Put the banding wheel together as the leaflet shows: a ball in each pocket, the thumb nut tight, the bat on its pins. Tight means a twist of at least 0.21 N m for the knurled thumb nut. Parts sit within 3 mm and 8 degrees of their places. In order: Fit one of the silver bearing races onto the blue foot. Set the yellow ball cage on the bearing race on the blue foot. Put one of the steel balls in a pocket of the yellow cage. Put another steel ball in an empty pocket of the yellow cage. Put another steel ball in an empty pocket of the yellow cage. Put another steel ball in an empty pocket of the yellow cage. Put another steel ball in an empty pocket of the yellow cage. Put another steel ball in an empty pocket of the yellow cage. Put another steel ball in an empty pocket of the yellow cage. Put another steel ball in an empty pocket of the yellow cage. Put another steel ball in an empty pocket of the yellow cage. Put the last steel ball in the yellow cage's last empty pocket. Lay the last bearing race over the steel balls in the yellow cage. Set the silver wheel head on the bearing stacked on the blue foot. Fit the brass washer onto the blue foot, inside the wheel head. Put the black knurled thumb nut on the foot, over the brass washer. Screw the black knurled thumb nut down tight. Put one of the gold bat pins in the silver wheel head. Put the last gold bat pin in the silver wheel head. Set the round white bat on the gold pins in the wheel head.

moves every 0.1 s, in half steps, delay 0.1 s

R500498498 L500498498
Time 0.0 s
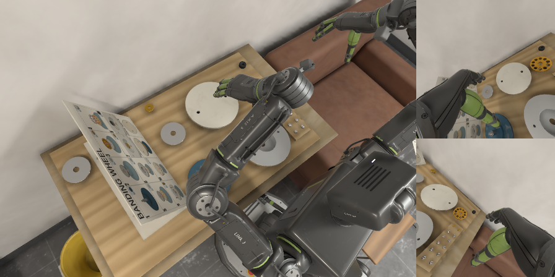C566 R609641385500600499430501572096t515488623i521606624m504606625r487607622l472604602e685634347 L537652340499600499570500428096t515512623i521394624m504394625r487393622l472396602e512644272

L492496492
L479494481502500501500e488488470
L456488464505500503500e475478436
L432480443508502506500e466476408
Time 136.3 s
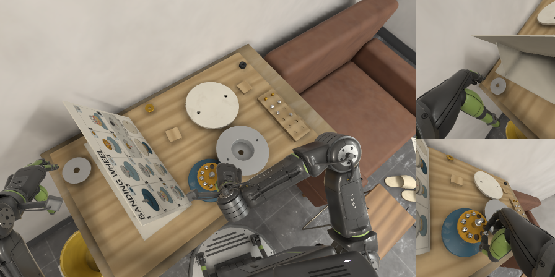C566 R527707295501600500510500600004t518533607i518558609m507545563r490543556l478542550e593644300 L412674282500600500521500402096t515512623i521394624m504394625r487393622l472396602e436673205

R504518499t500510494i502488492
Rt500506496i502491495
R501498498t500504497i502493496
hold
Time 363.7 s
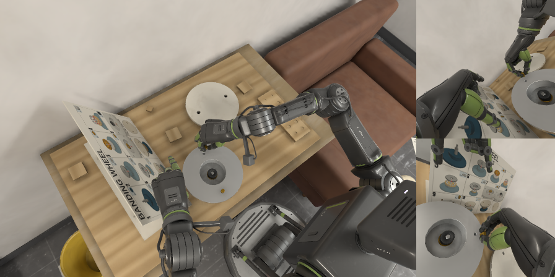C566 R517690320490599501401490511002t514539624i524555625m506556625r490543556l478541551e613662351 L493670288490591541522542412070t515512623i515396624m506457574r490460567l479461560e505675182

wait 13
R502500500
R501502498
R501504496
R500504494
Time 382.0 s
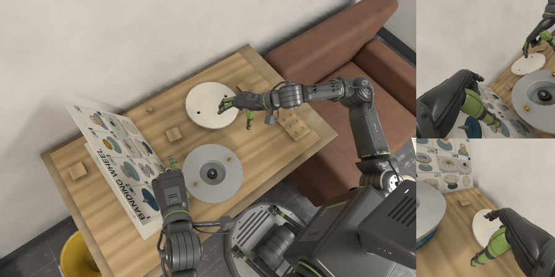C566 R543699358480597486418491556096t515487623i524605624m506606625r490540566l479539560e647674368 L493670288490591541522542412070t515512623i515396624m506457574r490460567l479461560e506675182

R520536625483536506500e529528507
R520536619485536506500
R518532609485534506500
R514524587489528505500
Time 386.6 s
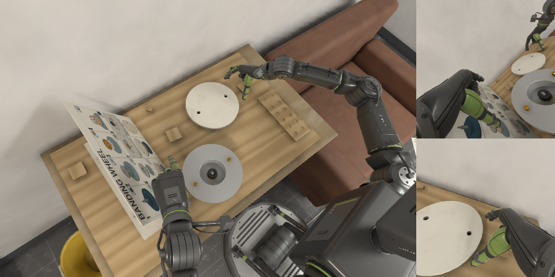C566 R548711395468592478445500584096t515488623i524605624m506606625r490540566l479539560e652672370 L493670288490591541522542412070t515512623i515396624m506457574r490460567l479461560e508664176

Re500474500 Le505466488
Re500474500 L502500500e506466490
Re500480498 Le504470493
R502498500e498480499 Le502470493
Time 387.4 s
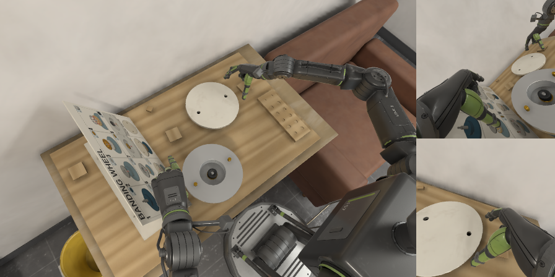C566 R548711396467592478446500584096t515488623i524605624m506606625r490540566l479539560e652661369 L493670288490591541522542412070t515512623i515396624m506457574r490460567l479461560e510650172

Re498482499 L502496500e500472498
Re497482497 Le501472498
Re495478497 Le501468498
Re495478497 Le500470498
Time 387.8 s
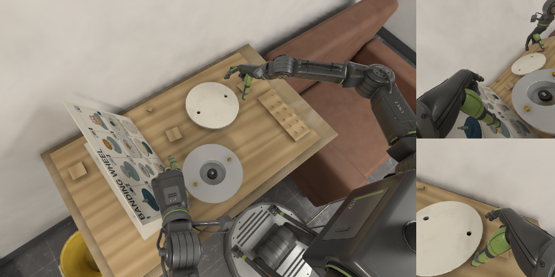C566 R548710395467592478445500584096t515488623i524605624m506606625r490540566l479539560e652656369 L493670288490591541522542412070t515512623i515396624m506457574r490460567l479461560e510643172

R502498500e495486497 Le500478500
Re500488498
hold
Re498498499 Le499492502
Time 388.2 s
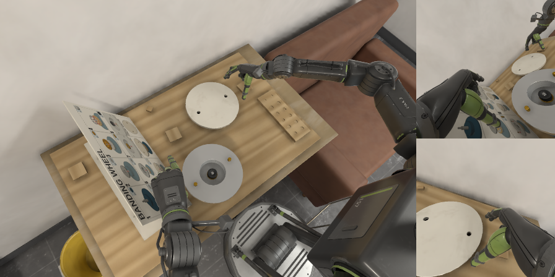C566 R548711396467592478446501584096t515488623i524605624m506606625r490540566l479539560e651654368 L493670288490591541522543412070t515512623i515396624m506457574r490460567l479461560e510640171

hold
L502494500
hold
hold
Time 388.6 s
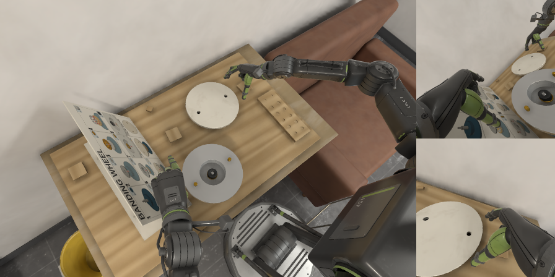C566 R548711396467592478446500584096t515488623i524605624m506606625r490540566l479539560e651654368 L493670288490591541522542412070t515512623i515396624m506457574r490460567l479461560e510639171

hold
hold
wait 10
L512498513497496497500
L526500530495494489500
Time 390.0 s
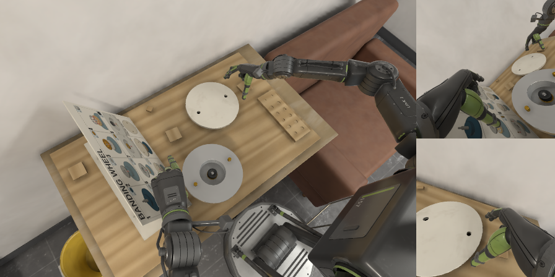C566 R548710396467592478446500584096t515488623i524605624m506606625r490540566l479539560e651654368 L493670289490591541523542412070t515512623i515396624m506457574r490460567l479461560e510639173

R502498500 L546502556492490477500
L561504577488484468500
L566508595484480463500
L560514604484480461500e462486634
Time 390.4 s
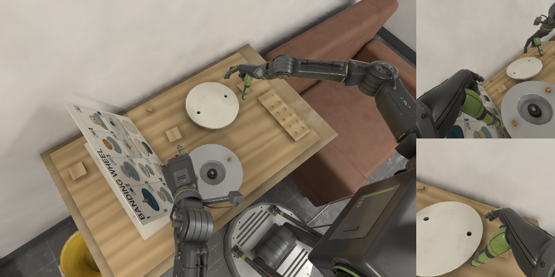C566 R548710395467592478446500584096t515488623i524605624m506606625r490540566l479539560e651654368 L504672302505594533538529412070t515512623i515396624m506457574r490460567l479461560e501638192

L547526610485484467500
L533534611489486472500
L512544609493490481500
L492552605497494488500
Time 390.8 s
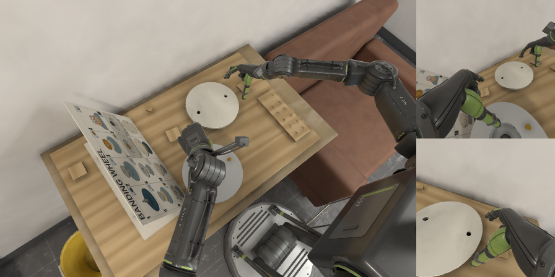C566 R548710396467592478446500584096t515488623i524605624m506606625r490540566l479539560e651654368 L514679326524594524553508416070t515512623i515396624m506457574r490460567l479461560e498639221

L477560601498496492500
L467562597499496494500e525532597
L462564592499496494500e533532595
L462568584499496494500e540536591
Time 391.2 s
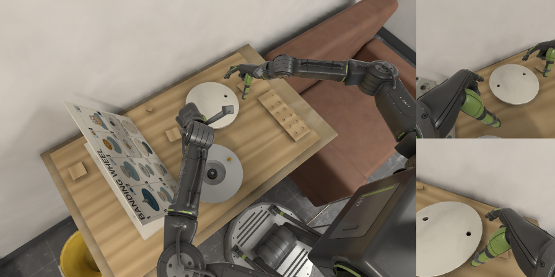C566 R548710396467592478446500584096t515488623i524605624m506606625r490540566l479539560e651653368 L509692349530593522556502417070t515512623i515396624m506457574r490460567l479461560e503645244

L467570562499496496500
L472562542
L477550522
L482538509
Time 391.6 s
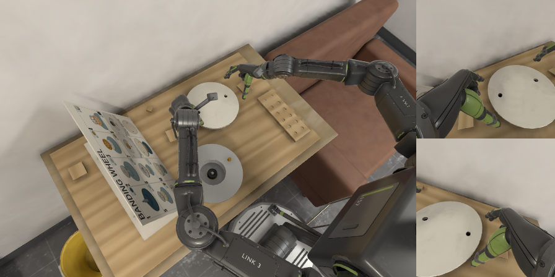C566 R548710396467592478446500584096t515488623i524605624m506606625r490540566l479539560e652654368 L503708363533592521557498418070t515512623i515396624m506457574r490460567l479461560e511654257

L488520501
hold
hold
hold
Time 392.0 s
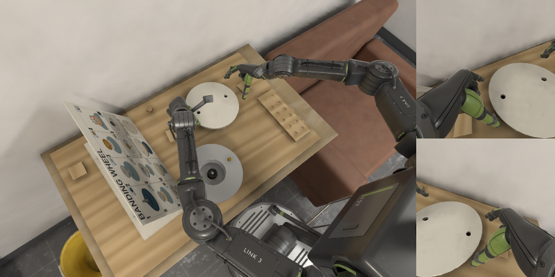C566 R548710396467592478446500584096t515488623i524605624m506606625r490540566l479539560e652654368 L501710364532592522557499418070t515512623i515396624m506457574r490460567l479461560e512655258

hold
hold
L497496495
R499496496
hold
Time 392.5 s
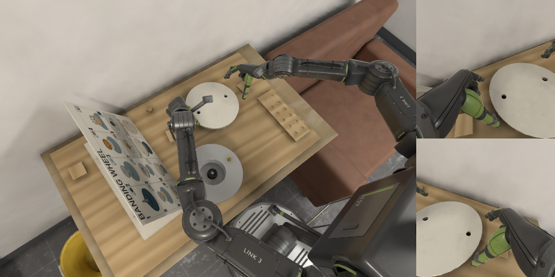C566 R548710396467592478446501584096t515488623i524605624m506606625r490540566l479539560e651654368 L500710364532592522558500418070t515512623i515396624m506457574r490460567l479461560e512655258

hold
R501498496
hold
Ri499500500m500498500
Ri497500500m499481498
Ri494500500m498452484
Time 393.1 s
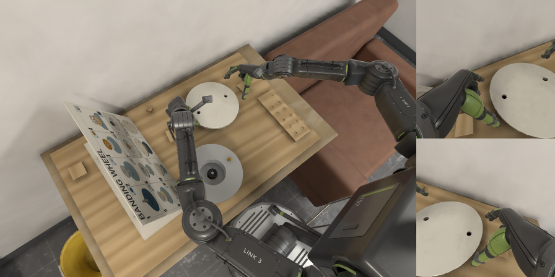C566 R548710395467592478446500584096t515487623i523606624m506600625r490540566l479539560e651654368 L501710364532592522558500418070t515512623i515396624m506457574r490460567l479461560e512655258

Ri493500500m500444459
Rm501462454
hold
hold
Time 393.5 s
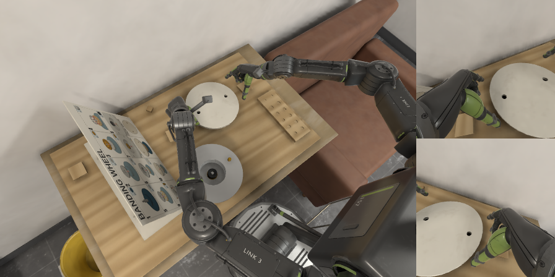C566 R548710395467592478446500584073t515488623i516606624m506544578r490540566l479539560e651654368 L501710364532592522558500418070t515512623i515396624m506457574r490460567l479461560e512655258

Rm500499496
hold
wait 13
R501504496 L505504497
R500512494 L507512496
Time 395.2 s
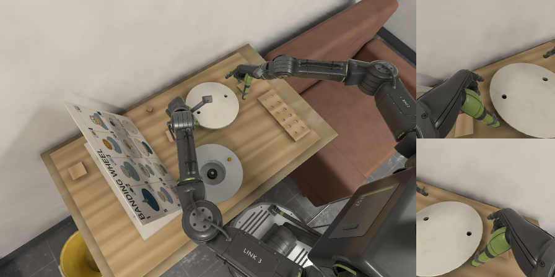C566 R548711395467592478446500584072t515488623i516606624m506543575r490540566l479539560e651654368 L501711364532592522558500418070t515512623i515396624m506457574r490460567l479461560e512656258

R500520494 L509520496
R500522494 L507522496
R503524495 L505524497
R501522498 L501522498
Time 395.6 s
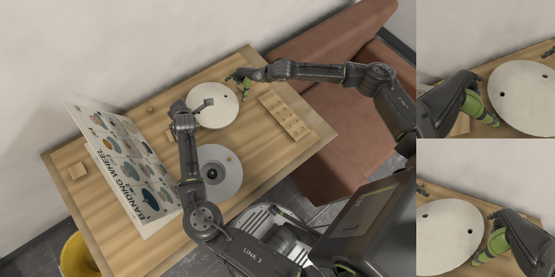C566 R548715395467592478445501584072t515488623i516606624m506543575r490540566l479539560e651657368 L502715364532592522557500418070t515512623i515396624m506457574r490460567l479461560e513658258

R501518498 L501518498
R501514496 L501514498
R499508494 L503508497
R494502493 L506502499
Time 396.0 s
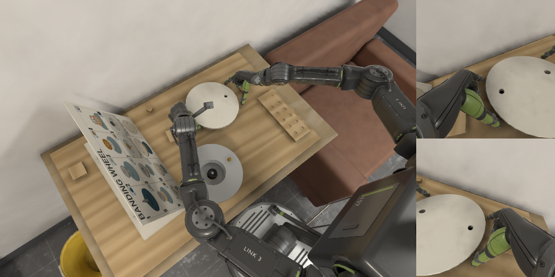C566 R548720395467592478446501584072t515488623i516606624m506543575r490540566l479539560e650659367 L502720364532592522558500418070t515512623i515396624m506457574r490460567l479461560e514661259

R491500490 L511500503
R489498488 L514498505
R487498489 L516498506
R486496487 L516496506
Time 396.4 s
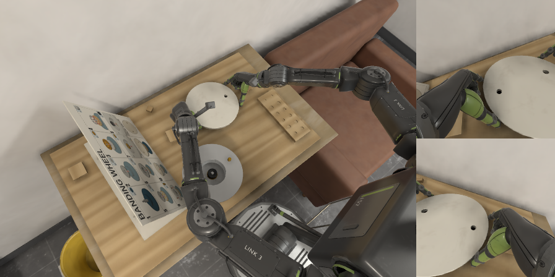C566 R546720393467592478446500584072t514487623i515606624m506543575r490540566l479539560e648659367 L504720365532592522558500418071t514512623i515396624m506457574r490460567l479461560e515661260

R489496488 L514496505t502500500
Rt503501501 Li502499500
Rt505502501 Lt505499501i504499500
Ri503499501
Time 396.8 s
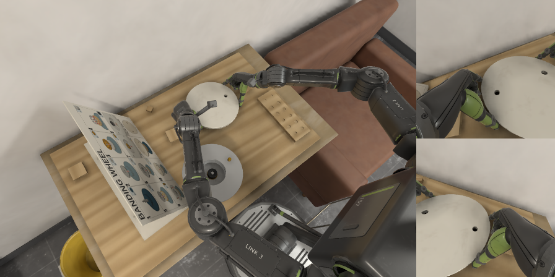C566 R545720393468592479446501584074t512486622i513606623m506543575r490540566l479539560e648659367 L505720366531592522558500418073t511513622i513394623m506457574r490460567l479461560e515661260

R493496489t506503502 Lt506498501
R491496488t507503502 L513496503t507497501i504500500
R488496487i504498501 L516496504
R488496485t508504502 L518496506t508497501
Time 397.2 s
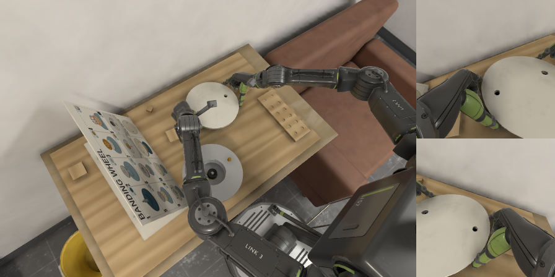C566 R545720393468592479446501584074t512486622i513606623m506543575r490540566l479539560e647659367 L505720366531592522558500419073t512514622i514395623m506457574r490460567l479461560e515661260

R488496485t509504502 Lt508496502i504499501
R488496485t510505502i505498501 Lt510496502i505500501
Rt511505502i505497502
Lt511495502
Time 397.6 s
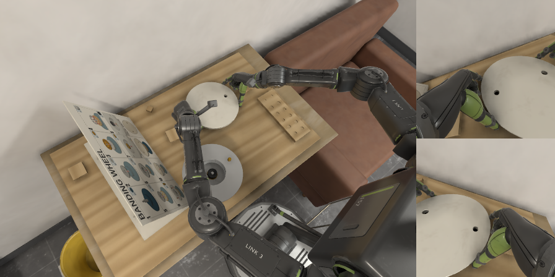C566 R545720393468592479446501584074t512486622i514608623m506543575r490540566l479539560e647659367 L505720366531593522558500419074t512514622i514392623m506457574r490460567l479461560e515661261

Rt511506502i505495502 Lt512495502
R486494485t512506502 Li505503502
R488486485 L518486506t512495502i505504502
R487474483t513507503i505494503e490486502 L517476504t513495501e499484504
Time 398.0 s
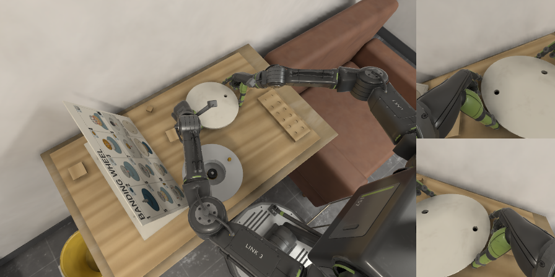C566 R545720393469593479446501584074t512486622i515608623m506543575r490540566l479539560e647659367 L505720366531593521558499419073t512513622i515392623m506457574r490460567l479461560e515660260

R485458475 L517460496i505505502
R484444461t514507503i505493503 L514446484t514494501
R481434443i505492503 L513436464t515494501i505505502
R479428427t514508503 L512430449t513494502i505504502
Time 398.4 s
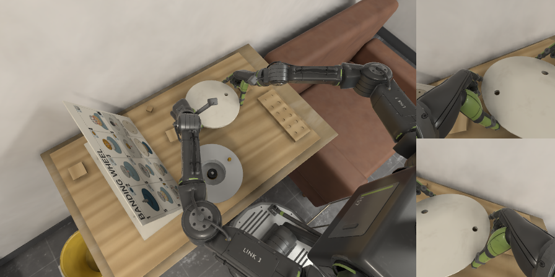C566 R544711388468593479446501584075t513486622i515607623m506543575r490540566l479539560e649655368 L504711361531593522558500419074t514515621i515394623m506457574r490460567l479461560e509654254

R477426419t515509503 L512428441t511494502
R477426417 L511430439
R478428415t516510503i505493502e476472502 L511430437501502498500t508494502e475464436
R479432412e471470499 L512432435t509494501i505505502e476464440
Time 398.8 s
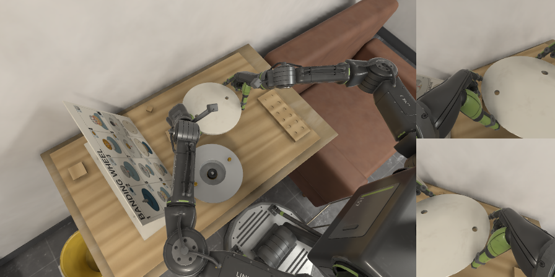C566 R542697374468593479446501584074t513486622i515607623m506543575r490540566l479539560e648649369 L502696346530593522559500419074t512514622i515393623m506457574r490460567l479461560e501647238

R478436408t516511503i505492503e467476498 L511438431t506494501i505506502e483470434
R479446404t516511503i505490503e457480495 L510448427
R477462403i504489504 L509466423i506507503
R477482405t516512504i504487504 L512486425
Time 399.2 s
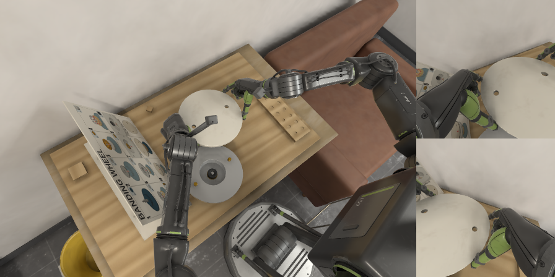C566 R539687356469593479446500584074t514485622i515606623m506543575r490540566l479539560e642645368 L500686329530593523560500420074t509514620i514393623m506457574r490460567l479461560e498641221

R480492416t516513504i504487504 L512498435
R483498428t517514504i505486504 L514500449i507507503
R485500436t517515504 L516502457
R486500439t517516504 L517502461i508507503
